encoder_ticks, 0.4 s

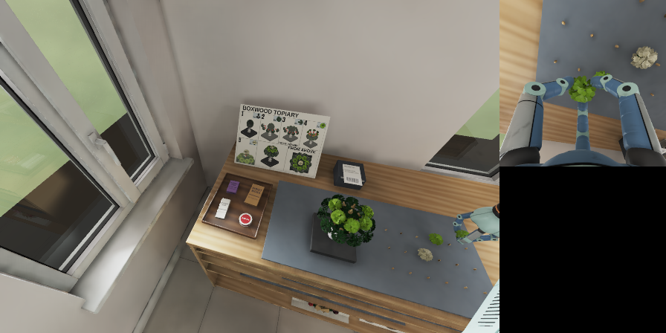R joints 39 67 48 3 62 -120, 525 -426 874, -1 1 -100, 17 98 1, 31, tips 0 -23 146, 19 11 146, -21 12 146. Torso joints 320. Base. Head 15 48. Camera 44 230 1570, 65 17 -74, 26 -97 0
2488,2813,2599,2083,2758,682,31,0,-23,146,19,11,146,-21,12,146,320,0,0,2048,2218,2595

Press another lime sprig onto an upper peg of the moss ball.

2455,2737,2625,2096,2883,712,16,0,-17,144,11,7,143,-14,8,143,320,0,0,2048,2218,2595
